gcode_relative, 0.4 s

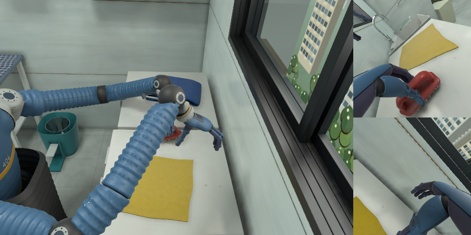R 883 -66 279, 0 0 -100, 100 0 0, 116, tips 15 -27 139, 23 111 142, 6 111 142, -11 111 137. L 768 257 58, 0 0 -100, -24 97 0, 30, tips 15 -20 144, 23 -66 142, 6 -64 142, -10 -65 137. Camera 749 -801 996, 6 78 -63, 100 -4 4

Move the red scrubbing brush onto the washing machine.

T2 G91 G1 X0.0 Y0.0 Z0.0 A0.0 B0.0 C0.0 S16.2
T2 M100 (thumb) 0.4 -6.1 0.0
T2 M100 (index) 0.0 5.4 0.0
T2 M100 (middle) 0.0 6.7 0.0
T2 M100 (ring) 0.0 6.7 0.0
